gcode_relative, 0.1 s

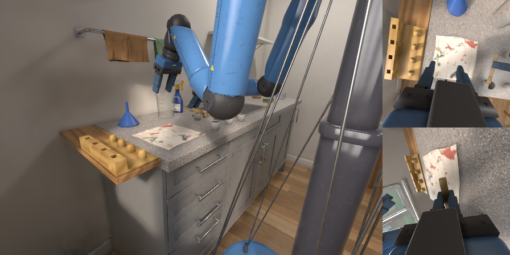R 497 -94 1015, 3 73 -68, 9 -68 -73, 15. L 455 123 1128, 42 1 -91, 2 -100 0, 54. Base. Camera -110 573 1199, 64 -70 -31, -74 -68 1

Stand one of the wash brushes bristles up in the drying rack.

T1 G91 G1 X0.7 Y4.0 Z0.5 A1.4 B2.8 C-2.3 S0.0
T2 G91 G1 X-0.4 Y-1.8 Z-0.1 A0.0 B0.0 C0.0 S56.5
